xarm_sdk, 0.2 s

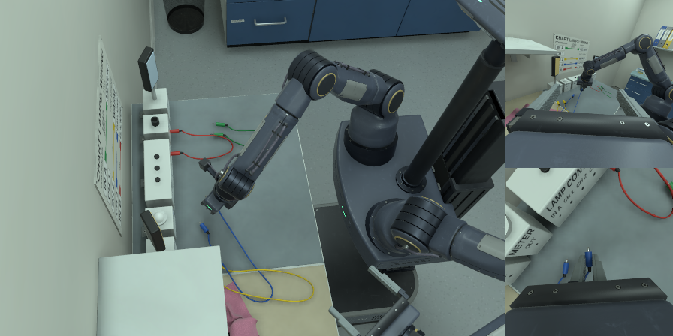R 554 2 66, 27 -26 -93, -70 -71 0, 12. L 285 370 334, 58 -81 -7, -80 -58 12, 110. Base. Camera 570 619 1348, -10 -48 -87, -99 13 4
right.set_servo_cartesian([553.7, 1.8, 66.0, -179.9, -22.1, -44.8])
right.set_gripper_position(95)
left.set_servo_cartesian([285.0, 370.3, 333.8, 119.0, -81.9, 6.7])
left.set_gripper_position(850)
base.move(0.0, 0.0, 0.0)

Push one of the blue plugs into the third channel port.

right.set_servo_cartesian([563.3, -46.9, 67.5, -179.8, -21.8, -31.4])
right.set_gripper_position(0)
left.set_servo_cartesian([285.1, 370.1, 334.0, 119.7, -81.9, 6.1])
base.move(-0.1, 0.0, 0.0)
